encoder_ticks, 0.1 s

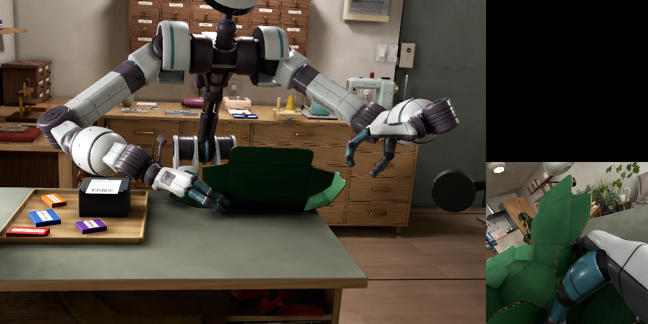R joints 57 54 -42 100 105 -28 13, 733 -162 878, -4 85 -52, 98 13 13, 119, tips 30 -25 144, 30 139 149, 6 138 150. L joints 84 36 -32 64 112 -103 -79, 783 261 983, -10 -39 -91, 22 89 -40, 55, tips 21 -20 153, 30 -96 154, 5 -96 154. Torso joints 435. Base. Camera 2173 -510 1361, -93 27 -24, 27 96 6
2692,2662,1571,3188,3246,1727,2193,119,30,-25,144,30,139,149,6,138,150,3000,2458,1680,2776,3318,878,1153,55,21,-20,153,30,-96,154,5,-96,154,435,0,0,2048

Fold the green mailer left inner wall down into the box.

2673,2654,1584,3188,3256,1739,2153,119,17,-28,142,30,138,149,6,138,150,2968,2429,1710,2682,3362,859,1082,56,21,-20,153,30,-96,154,5,-96,154,434,0,0,2048
